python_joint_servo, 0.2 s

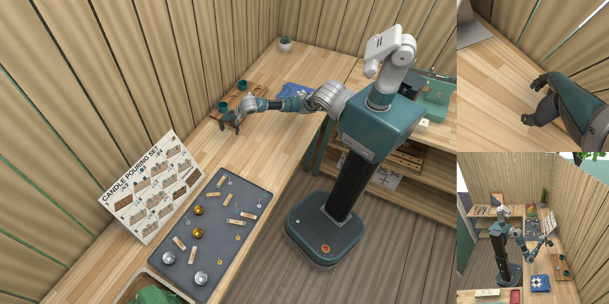R joints -29 32 46 120 21 -85 45, 282 -543 93, 2 3 -100, 43 -90 -2, 65, tips 15 7 124, 23 86 126, 6 87 126, -10 40 66, -21 40 59. Torso joints 696. Base. Camera 836 267 1187, -33 -51 -79, -79 62 -6
arm.servo_j([-0.512, 0.555, 0.808, 2.102, 0.365, -1.487, 0.786])
arm.gripper.move(0.065)
arm.move_thumb(0.015, 0.007, 0.124)
arm.move_index(0.023, 0.086, 0.126)
arm.move_middle(0.006, 0.087, 0.126)
arm.move_ring(-0.010, 0.040, 0.066)
arm.move_little(-0.021, 0.040, 0.059)
torso.move(0.696)
base.move(0.000, 0.000, 0.000)

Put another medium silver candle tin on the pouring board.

arm.servo_j([-0.380, 0.613, 0.638, 2.094, 0.298, -1.561, 0.868])
arm.move_thumb(0.015, 0.006, 0.124)
arm.move_little(-0.022, 0.040, 0.058)
